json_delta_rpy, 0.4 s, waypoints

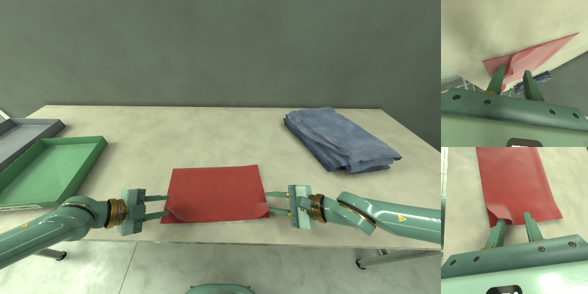R 382 -163 837, 39 67 -63, 85 0 53, 36. L 370 179 837, 39 -67 -63, 85 0 53, 36. Base. Head 0 46. Camera 174 0 1308, 70 0 -72, 0 -100 0

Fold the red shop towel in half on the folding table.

{"right": {"position": {"x": -22.0, "y": -38.9, "z": 29.2}, "rotation": {"roll": 0.0, "pitch": -0.1, "yaw": 0.1}}, "left": {"position": {"x": -23.0, "y": 39.1, "z": 30.5}, "rotation": {"roll": 0.0, "pitch": 0.1, "yaw": -0.1}}, "base": {"forward": -0.2, "left": 0.0, "turn_left": 0.0}, "head": {"pan": 0.0, "tilt": 0.1}}
